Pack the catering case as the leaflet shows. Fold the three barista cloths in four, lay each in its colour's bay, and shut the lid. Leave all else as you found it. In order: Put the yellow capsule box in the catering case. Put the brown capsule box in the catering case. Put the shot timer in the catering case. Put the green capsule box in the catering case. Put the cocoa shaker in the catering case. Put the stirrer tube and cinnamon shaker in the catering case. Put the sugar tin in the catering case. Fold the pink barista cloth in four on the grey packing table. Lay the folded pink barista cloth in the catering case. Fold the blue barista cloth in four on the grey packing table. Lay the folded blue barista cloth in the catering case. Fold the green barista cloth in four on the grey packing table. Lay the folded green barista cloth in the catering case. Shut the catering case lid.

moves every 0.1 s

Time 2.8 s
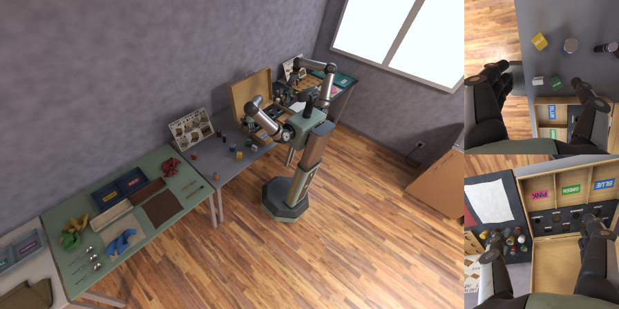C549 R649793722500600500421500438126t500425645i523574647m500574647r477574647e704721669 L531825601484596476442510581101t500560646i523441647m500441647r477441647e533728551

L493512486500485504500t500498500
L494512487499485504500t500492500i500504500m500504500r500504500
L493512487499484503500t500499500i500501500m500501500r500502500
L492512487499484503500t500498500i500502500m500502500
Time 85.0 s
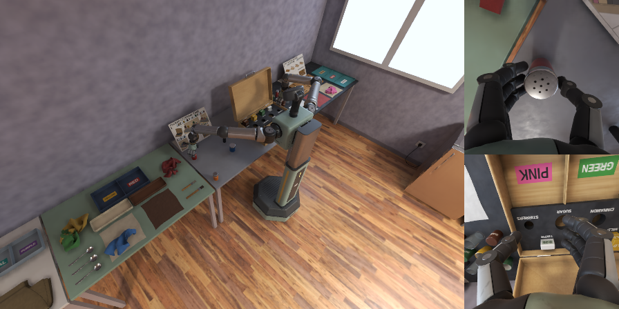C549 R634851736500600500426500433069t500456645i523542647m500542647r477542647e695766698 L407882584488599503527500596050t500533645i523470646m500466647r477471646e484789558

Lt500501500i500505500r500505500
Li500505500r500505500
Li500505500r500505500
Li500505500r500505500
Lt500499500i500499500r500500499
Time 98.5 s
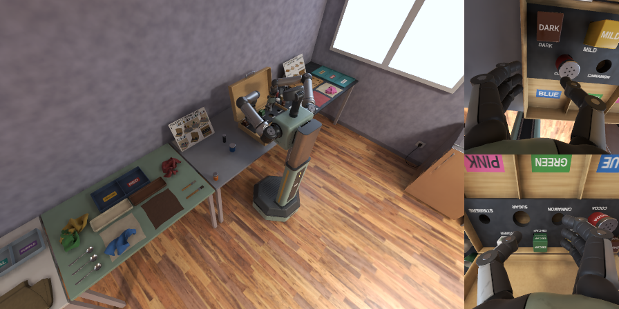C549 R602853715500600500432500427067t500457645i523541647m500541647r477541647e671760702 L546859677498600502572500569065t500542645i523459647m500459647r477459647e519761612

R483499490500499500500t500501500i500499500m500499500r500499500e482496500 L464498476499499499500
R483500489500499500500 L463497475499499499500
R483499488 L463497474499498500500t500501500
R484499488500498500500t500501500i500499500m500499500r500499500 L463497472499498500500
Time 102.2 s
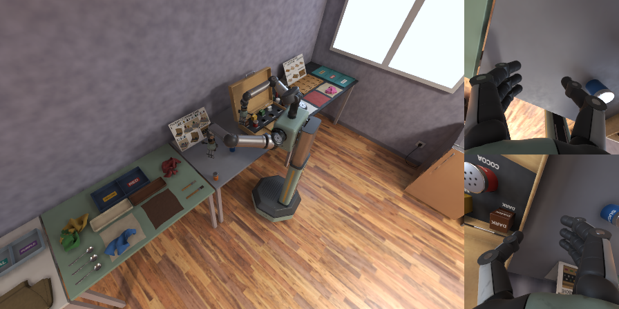C549 R526855662500600500469500405062t500460645i523539647m500539647r477539647e594759691 L456863562500600500531499595067t500543645i523458647m500458647r477458647e499764511

B500500570
B500500563
B500500556
B500500544
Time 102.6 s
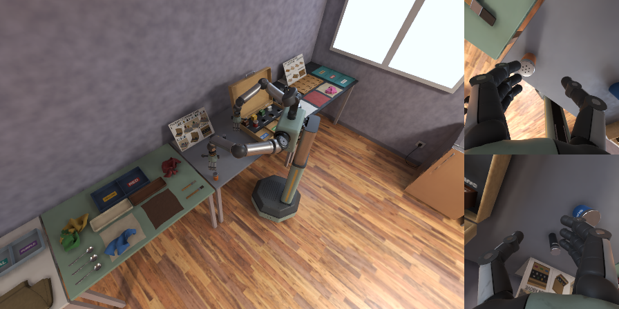C549 R511855642500600500487500401062t500460645i523539647m500539647r477539647e571759683 L461863530500600501513499599067t500543645i523458647m500458647r477458647e513764487

B500500531
B500500517
hold
hold
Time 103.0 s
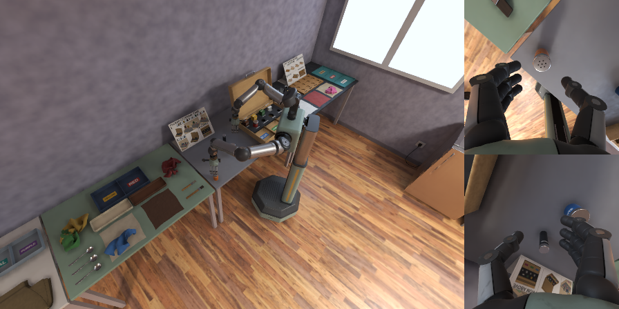C549 R507855637500600500491500400062t500460645i523539647m500539647r477539647e564759679 L463863523500600501509499600067t500543645i523458647m500458647r477458647e518764480

hold
hold
hold
R494501502 L501504500
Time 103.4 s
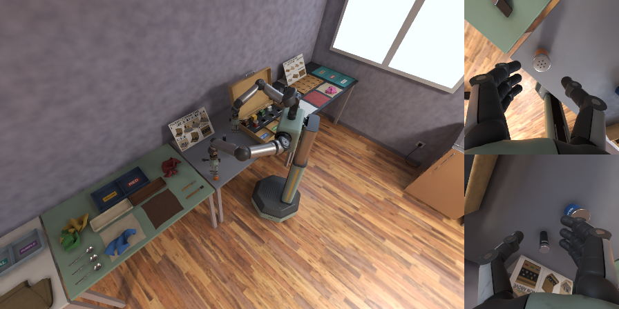C549 R507855637500600500491500400062t500460645i523539647m500539647r477539647e564759679 L463863523500600500509499600067t500543645i523458647m500458647r477458647e518764480

R486504504 L501509501
R478506505 L500514502e494512504
R472507505 L500518502e494517503
R468507505 L501521501
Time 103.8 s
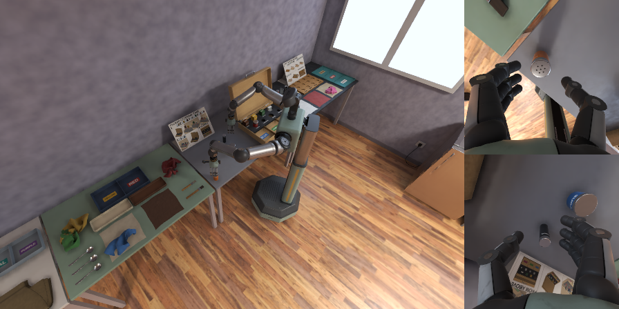C549 R496858639501600500491500400062t500460645i523539647m500539647r477539647e560762673 L462870523500600500509500600067t500543645i523458647m500458647r477458647e516769480

R468508504 L502520501t500498500i500502500m500502500r500502500
R470509504 L502518501t500497500e495514503
R472511504t500502500i500498500m500498500r500498500 L503518500t500499500i500501500m500501500r500501500e495518502
R480515503t500503500 L501518501t500498500i500501500m500501500r500501500e495516504
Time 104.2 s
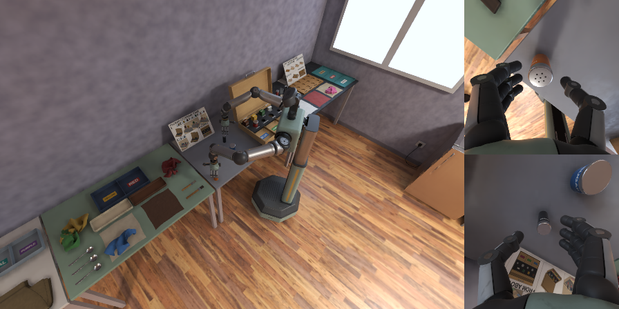C549 R482863640501600500491500400061t500460645i523538647m500538647r477538647e552768661 L462879523501600500509500600065t500542645i523460647m500460647r477460647e515775480

R490518501t500507499i500497499m500497499r500497499 L500516502t500494500i500503500m500503500r500503500
R496515501t500501500i500499500m500499500r500499500 L501511502t500499500i500501500m500501500r500501500
R499510501t500504500i500497500m500497500r500497500 L502506502t500495500i500503500m500503500r500503500
R500505501t500499500i500499500m500499500r500499500 L502502501t500501500i500501500m500501500r500501500
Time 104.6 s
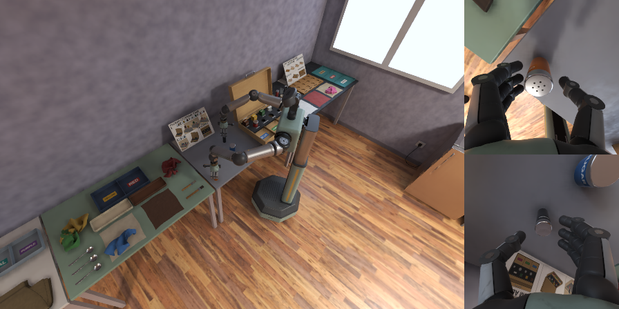C549 R480869640500600500491500400055t500464645i523536647m500536647r477536647e550773658 L462884524500600500509500600060t500539645i523462647m500462647r477462647e514778481

Rt500499500 L501500500
Rm500501500r500501500
Ri500501500m500501500r500501500 Lt500501500
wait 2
L502498501
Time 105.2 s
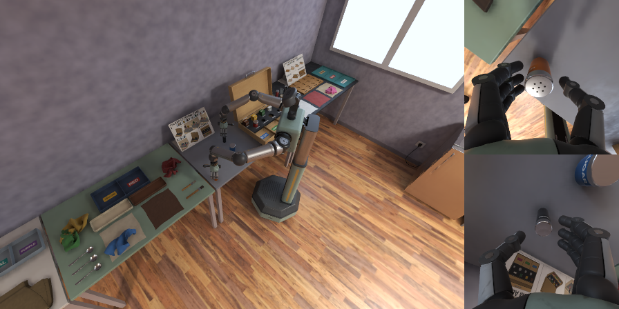C549 R480869640500600500491500400056t500463645i523536647m500536647r477536647e550773658 L462884524500600500509500600060t500540645i523462647m500462647r477462647e514779481

R503499501 L503498502
hold
hold
hold
R501502500i500499500 L501499500
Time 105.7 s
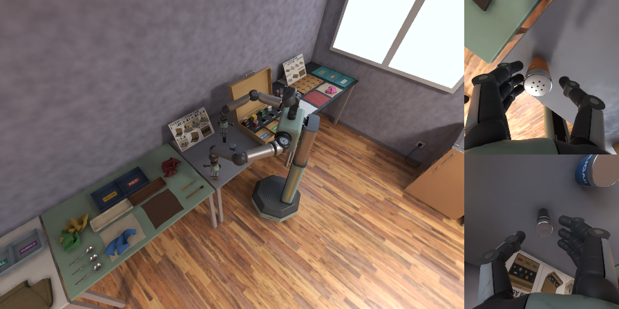C549 R480869640500600500491500400056t500463645i523536647m500536647r477536647e550773658 L462884524500600500509500600060t500540645i523462647m500462647r477462647e514779481

R501506500t500501500m500499500r500499500
R501510500t500503500i500498500m500498500r500498500 L501499500
R501511500t500501500i500499500m500499500 L501499500
R501513501t500502500i500499500m500499500
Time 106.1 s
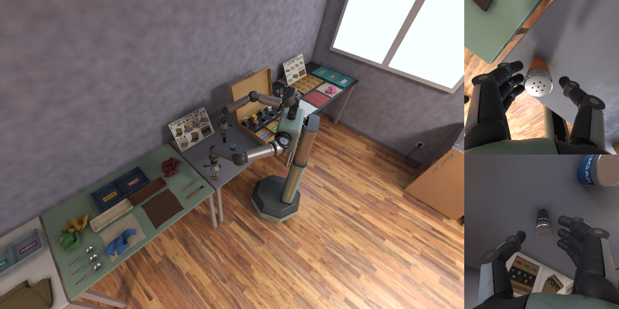C549 R480873640500600500491500400053t500464645i523535647m500535647r477535647e549776657 L462884524500600500509500600060t500540645i523462647m500462647r477462647e514779481

R501514501t500506499i500496499m500497499r500497499 L501499500
R502512500t500501500i500499500m500499500r500499500
R502510500t500504500i500498500m500498500r500498500
R502507500t500498500i500500501m500500501r500500501 L502499500
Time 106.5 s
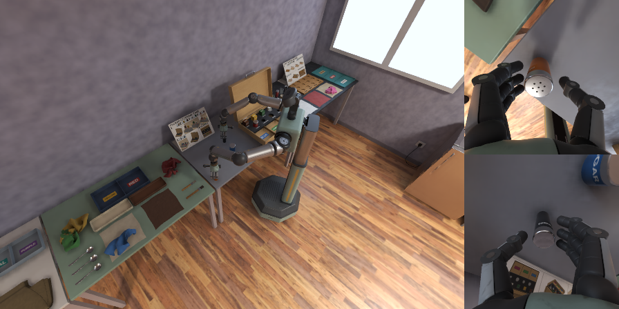C549 R479879640500600500491500400050t500467645i523533646m500534646r477533646e548780657 L462884524500600500509500600060t500540645i523462647m500462647r477462647e514779481

R502504500
R502501500t500498500
hold
R502499501
hold
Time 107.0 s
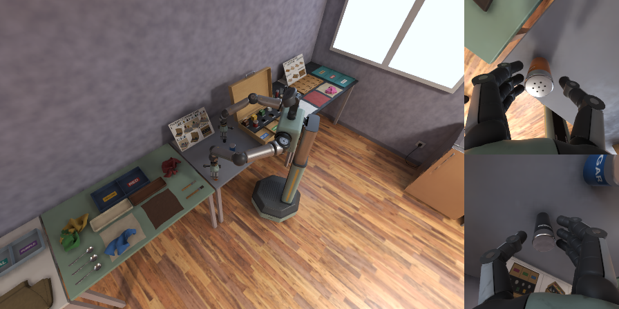C549 R479880640500600500491500400051t500465645i523533647m500533647r477533647e548781657 L462884524500600500509500600060t500540645i523462647m500462647r477462647e514779481

Rt500501501i500498500m500498500r500497500 Lt500498500i500502500m500502500r500502500
Rt500504501i500494500m500494500r500494500 Lt500495500i500505500m500505500r500505500
Rt500505500
Rt500505500i500494500m500494500r500494500 Lt500495500i500505500m500505500r500505500
Rt500506500i500494500m500494500r500494500 Lt500495500i500505500m500505500r500505500
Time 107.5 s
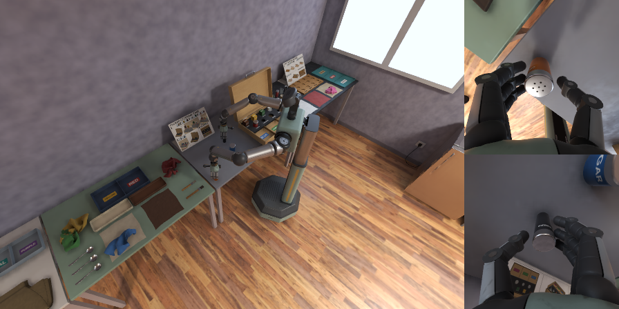C549 R479880640500600500491500400041t500470645i523527647m500528647r477527647e548780657 L462884524500600500509500600051t500535645i523467647m500467647r477467647e514779481

Rt500505500i500494500m500494500r500494500 Lt500495500i500505500m500505500r500505500
Rt500505500i500494500m500494500r500494500 Lt500495500i500505500m500505500r500505500
Rt500505500i500494500m500494500r500494500 Lt500494500i500505500m500506500r500505500
Rt500505500i500494500m500497500r500494500 Lt500494500i500505500m500506500r500505500
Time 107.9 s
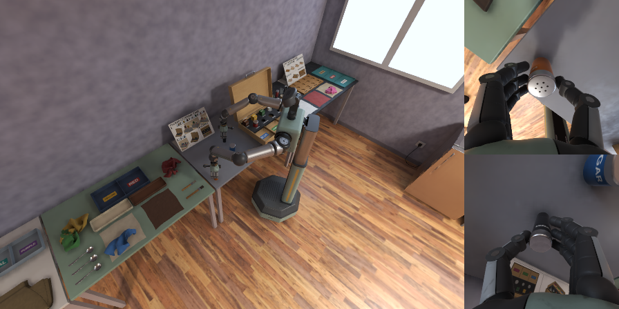C549 R479880640500600500491500400031t500474645i523520647m500523647r477520647e548780657 L462884524500600500509500600041t500530645i523472647m500471647r477472647e514779481

Rt500500499i500494500m500499500r500494500 Lt500497500i500505500m500501500r500506500
Rt500499500i500494500m500499499r500494500 Lt500500499i500505500r500505500
Ri500494500r500494500 Li500505500r500505500
Ri500494500r500494500 Li500505500r500506500
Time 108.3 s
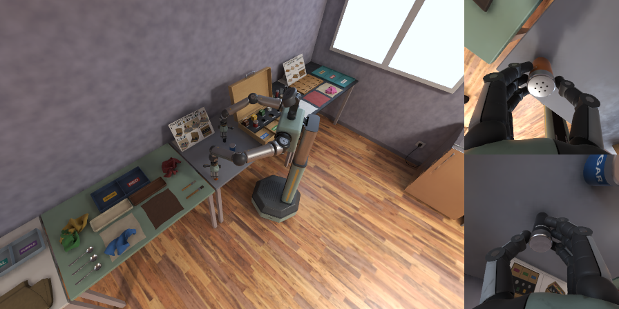C549 R479880640500600500491500400032t500473645i523513647m500523647r477513647e548780657 L462884524500600500509500600042t500530645i523478647m500470647r477478647e514779481

Ri500494499r500494499 Li500505500r500506500
Ri500494499r500493499 Li500505500r500506500
R502498500i500494500r500494500 L502497501i500505500r500506500
R502491500i500495500r500495500 L502488501t500500501i500505500r500503500
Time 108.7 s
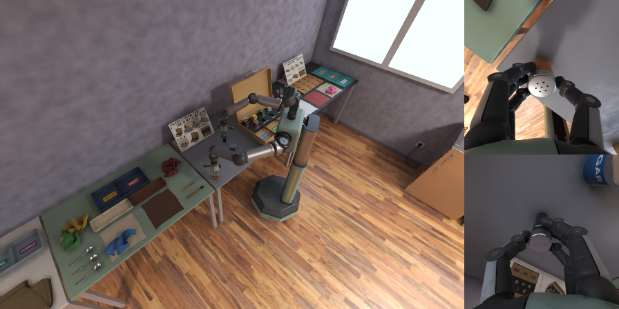C549 R479880640500600500491500400033t500473645i523507647m500523647r477507647e548780657 L462884524500600500509500600042t500531645i523483647m500471647r477484647e514779481

R502482501t500504499i500500499m500498500r500500499 L502478501t500499500i500501499m500502499r500501499
R503472501t500507498i500500498m500496499r500499498 L502467501t500494499i500501499m500504499r500502499
R505466500t500510497i500499498m500495498r500499498 L502459500t500489498i500502499m500505499r500504498
R505462501r500498499e504477499 L502456501t500488497i500504499m500506499r500505498
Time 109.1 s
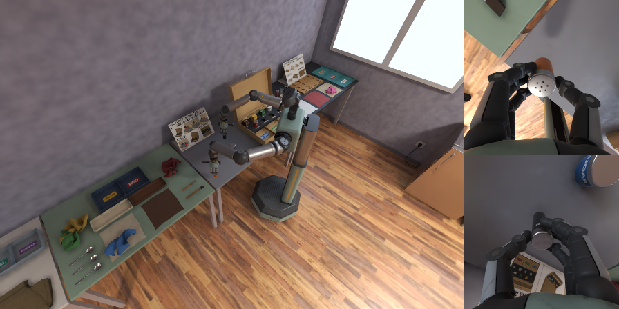C549 R480868640500600500491500400030t500476645i523506645m500523647r477506646e550774658 L462869524500600501509499600040t500530645i523483647m500472647r477484647e516773479

R506463501i500497499m500494498r500497499e504477498 L504460504r500506498
R508467502m500492498e505481501 L506468512t500489497i500506498m500508498r500507498
R511472505e507483506 L509477520
R517479509e511486514 L513488529
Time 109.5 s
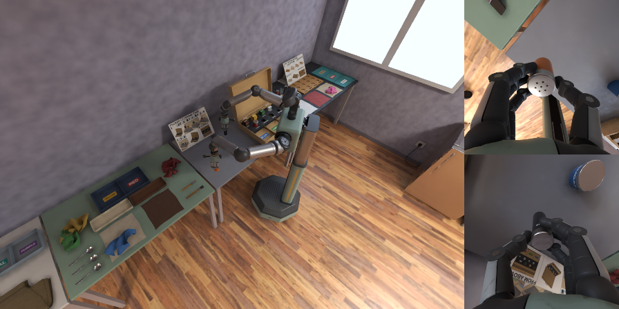C549 R483854641500600500491500400029t500476644i523505645m500523647r477505645e553764661 L465857530500600501508499600039t500529645i523484646m500472646r477485647e517767480

R525486512t500508498 L515495538e492490524
R530493515 L517499541e492488528
R531496516 L518499542e491492528
R534498516t500509498m500491498 L518499543e491497529
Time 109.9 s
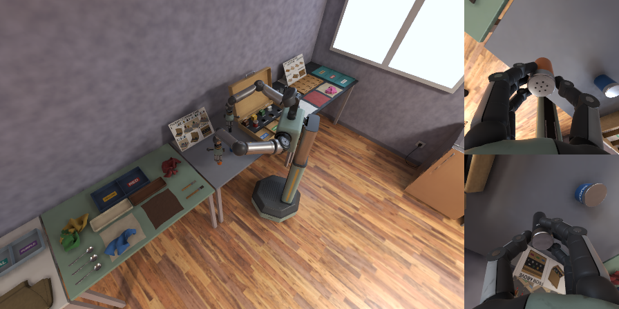C549 R496851648500600500491500400029t500476645i523505645m500523647r477505645e561759674 L472857548500600500509500600039t500529645i523484646m500472646r477485647e514763490

R535497514r500497499 L517497544
R534497515t500509497 L517496542
R533497518i500497499m500490497 L516495541
R533498519t500509497 L516496540500499500500
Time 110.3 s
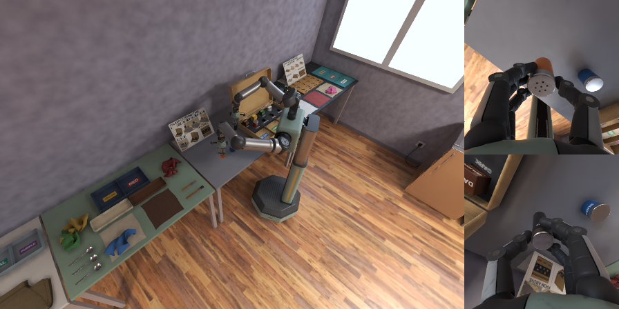C549 R510851655500600500491500400029t500477645i523505645m500523647r477505645e572758687 L478856567500600500508500600039t500529645i523484646m500472646r477485647e511762502

R534499518e524498522 L516498541e496493536
R533499519e525498521 L516499542e499490539
R532500520e525500519 L515498540e500494537
R531500521 L516498540e500500536
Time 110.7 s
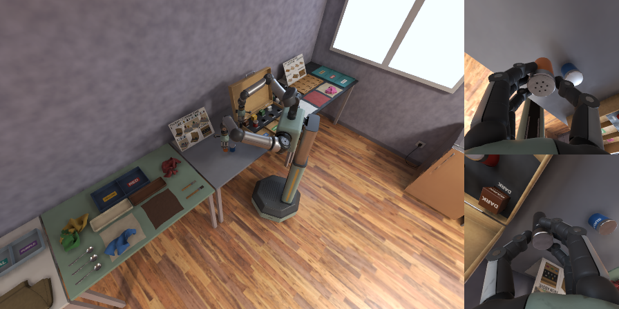C549 R524851664500600500491500400029t500477645i523505645m500523647r477505645e584757697 L484855585500600500508500600039t500529645i523484646m500472646r477485647e510758518

R528498522 L517498540501500500500e501502536
R527499523500499500500 L517499540
R526498525 L517499540
R525498526 L516498539
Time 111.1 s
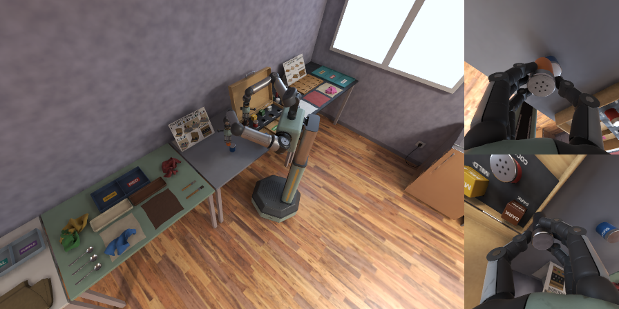C549 R535850675499600500492499400029t500477645i523505645m500523647r477505645e598759706 L491855604500600500508500600039t500529645i523484646m500472646r477485647e510759533

R525498525i500498500 L515498538
R522499522501499499500 L516499538
R518499518 L517499538i500504499r500506498
R513499513 L517498538
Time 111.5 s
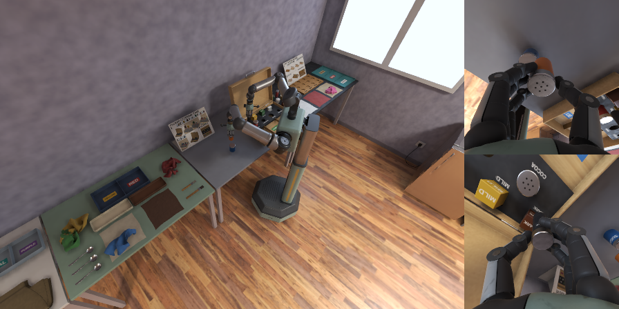C549 R544850685500600500493500400029t500477645i523505646m500523647r477505645e609761711 L498855621500600500508500600039t500529645i523484646m500472646r477485647e514761550

R509500509500500500500e508500502 L516497538
L514497535
R501498500 L512497529
R501498498 L508498519
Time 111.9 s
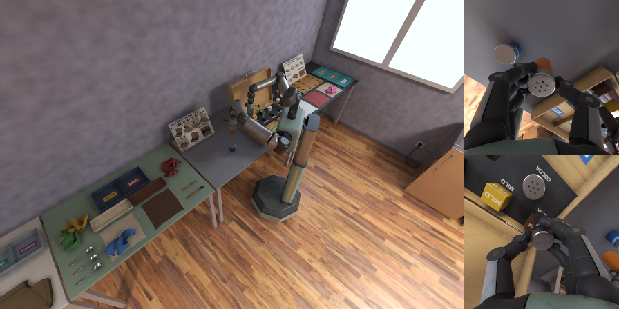C549 R545851687500600500493500400029t500477645i523505646m500523647r477505645e612761711 L503854636500600500508500600039t500529645i523484646m500472646r477485647e521763565

L506499512501499501500
L503499505
L502499500500500500500
hold
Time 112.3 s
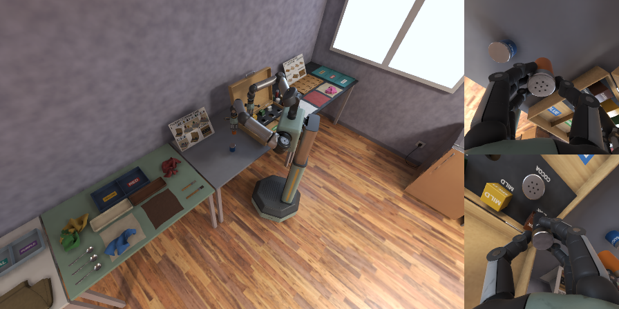C549 R545851687500600500493500400029t500477645i523505646m500523647r477505645e612761711 L504854639500600500507500600039t500529645i523484646m500472646r477485647e523763568

hold
Rm500489497r500499500
hold
R500499498 L500499497
R500499497 L499499496
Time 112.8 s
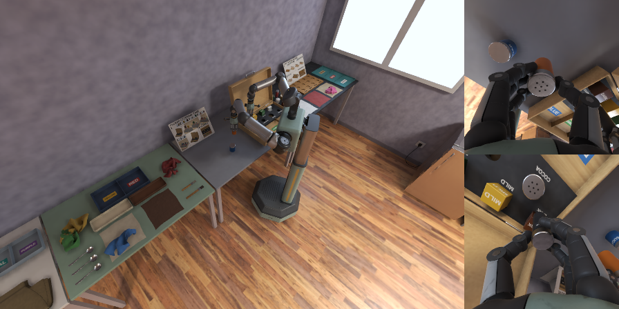C549 R545851687500600500493500400029t500477645i523505646m500523647r477505646e612761711 L504854639500600500507500600039t500529645i523484646m500472646r477485647e523763568

hold
hold
hold
hold
B500500493
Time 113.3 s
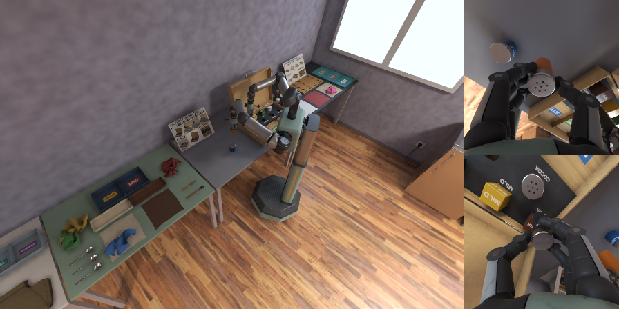C549 R545851687500600500493500400029t500477645i523505646m500523647r477505646e612761711 L504854638500600500507500600039t500529645i523484646m500472646r477485647e523763568

B500500482
B500500471
B500500461
B500500450
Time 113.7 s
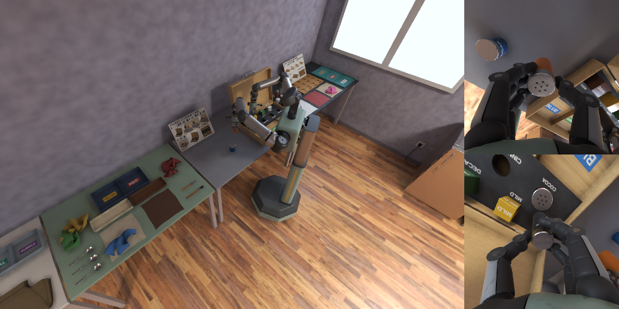C549 R555851693500600500485500401029t500477645i523505646m500523647r477505646e624761712 L509854648500600500515500599039t500529645i523484646m500472646r477485647e523763577

B500500442
B500500433
B500500429
B500500426
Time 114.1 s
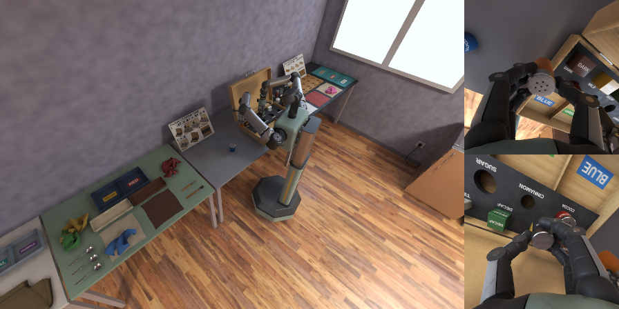C549 R580851705500600500466500406029t500477645i523505646m500523647r477505646e651761710 L527854670500600500534500594039t500529645i523484646m500472646r477485647e527763597

B500500423
B500500423
B500500424
B500500430
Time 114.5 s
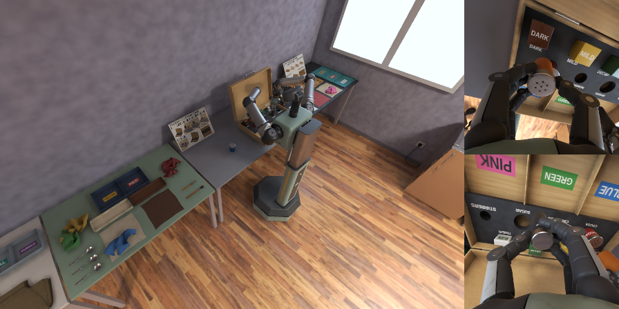C549 R613851712500600500445500416029t500477645i523505646m500523647r477505646e683761701 L553854690500600500555500583039t500529645i523484646m500472646r477485647e536763620

B500500435
B500500442
B500500449
Ri500499500m500488496 B500500459
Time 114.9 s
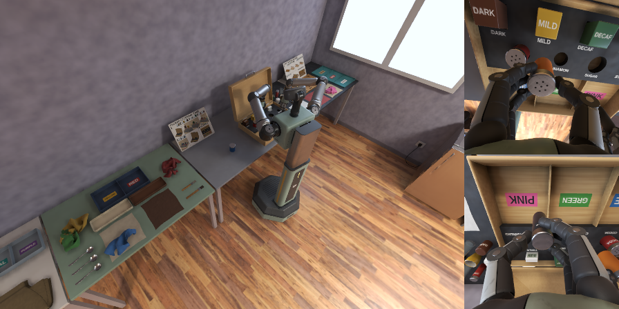C549 R639851713500600500431500428029t500477645i523505646m500523647r477505646e706761689 L576854702500600500569500572039t500529645i523484646m500472646r477485647e546763635

B500500470
B500500482
hold
hold
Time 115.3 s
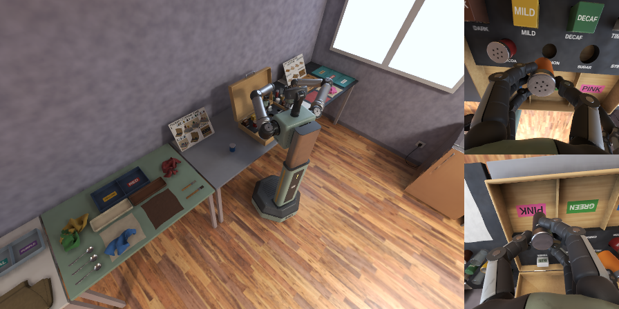C549 R648851712500600500427500432029t500477645i523505646m500523647r477505646e713761684 L585854705500600500574500568039t500529645i523484646m500472646r477485647e550763640

hold
hold
hold
R498499506 L500500500
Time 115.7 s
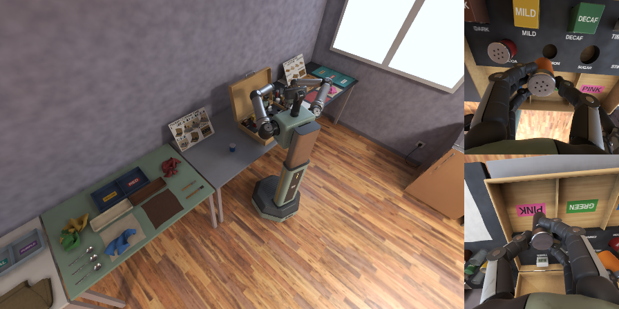C549 R648851712500600500427500432029t500477645i523505646m500523647r477505646e713761684 L584854705500600500574500568039t500529645i523484646m500472646r477485647e550763640

R495500515 L500502503
R491501524 L501504507
R489501530 L503505509
R490501533 L503507509
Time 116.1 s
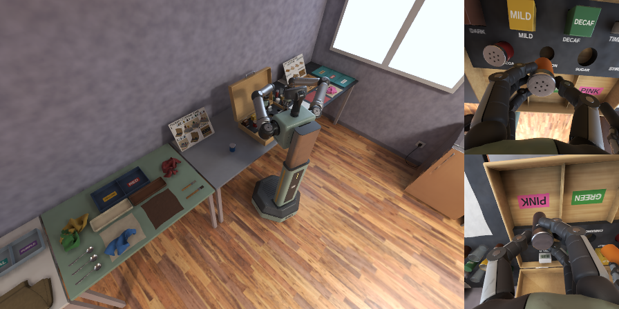C549 R644851722500600499427500432029t500477645i523505646m500523647r477505646e706761687 L585856708500600500573500568039t500529645i523484646m500472646r477485647e554766641

R491501534 L502508507
R491501533e471498510 L502507504
R490502533 L501507503
R489501533 L500509502
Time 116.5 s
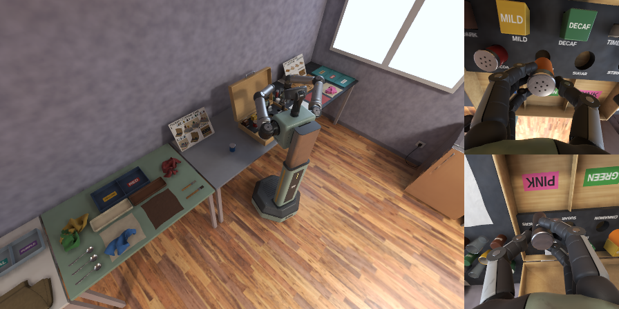C549 R640853737500600499427499432029t500477645i523505646m500523647r477505646e695761691 L586860711500600500574500568039t500529645i523484646m500472646r477485647e559769643

R490501532 L500511501
R490503531 L499512499t500488497r500505499
R491507528 L498511498
R493514520 L499511497
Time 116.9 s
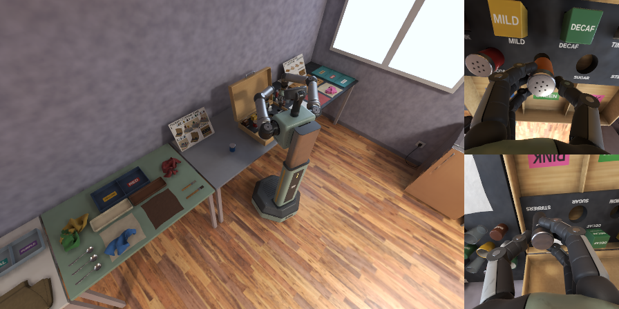C549 R636855752500600499427499432029t500477645i523505646m500523647r477505646e681764695 L586866712500600500574500568039t500529645i523484646m500472646r477485647e559773644

R495521511 L500511497
R497524504 L500510497
R499522501 L499508497
R499516499 L499505498
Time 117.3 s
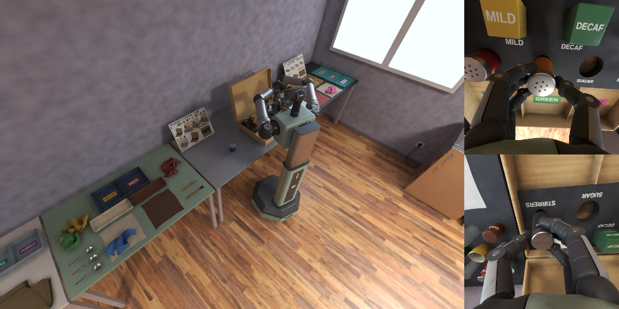C549 R634865755500600499427500432029t500477645i523505646m500523647r477505646e676770697 L586870712500600500574500568039t500529645i523484646m500472646r477485647e559776644

R499510498 L500503499
R499504498
hold
hold
hold
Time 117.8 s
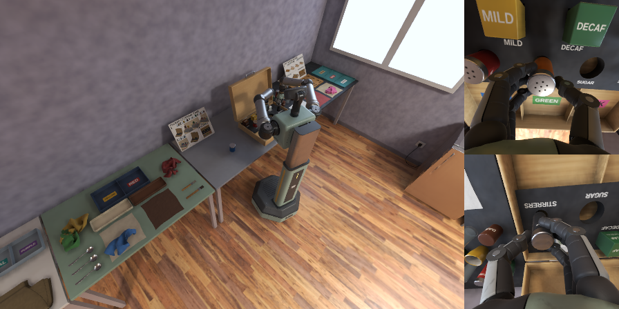C549 R634868755500600500427500432029t500477645i523505646m500523647r477505646e676772697 L586872712500600500574500568039t500529645i523484646m500472646r477485647e560776644

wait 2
R500498497
hold
Rr500500501
hold
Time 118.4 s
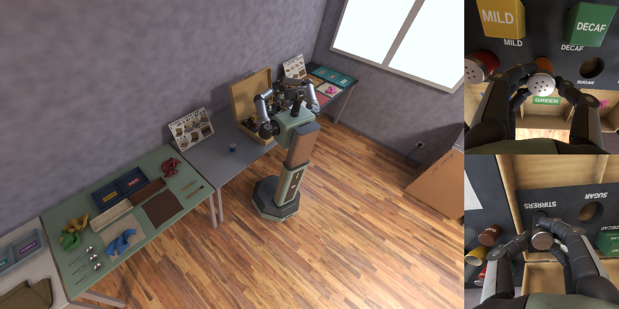C549 R634868755500600500427500432029t500477645i523505646m500523647r477505646e676772697 L586872712500600500574500568039t500529645i523484646m500472646r477485647e560776644

hold
R501500499499501501500 L499500497500500501500
Rr500499499 L500501497499500502500
R501500499498500502500 L501502497498500502500i500503499
